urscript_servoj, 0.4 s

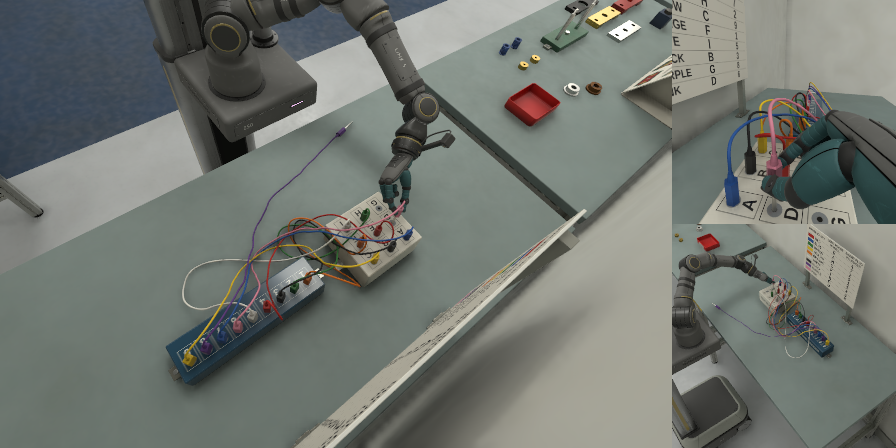R joints -56 60 -48 79 -32 53 160, 619 64 122, 70 -24 -68, -15 -97 19, 2, tips 13 29 104, 13 50 105, 6 38 53. Torso joints 578. Base. Camera 804 -329 747, -33 36 -87, 62 78 10
servoj([-0.9841, 1.0509, -0.8318, 1.3839, -0.5568, 0.9166, 2.7937])
rq_move(249)
set_thumb([0.013, 0.029, 0.104])
set_index([0.013, 0.050, 0.105])
set_middle([0.006, 0.038, 0.053])
set_torso([0.578])
set_base([0.000, 0.000, 0.0000])

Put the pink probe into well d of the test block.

servoj([-0.9767, 1.0897, -0.8233, 1.3760, -0.5500, 0.9024, 2.8187])
rq_move(255)
set_thumb([0.012, 0.040, 0.101])
set_index([0.015, 0.038, 0.101])
set_base([0.000, 0.000, 0.0001])
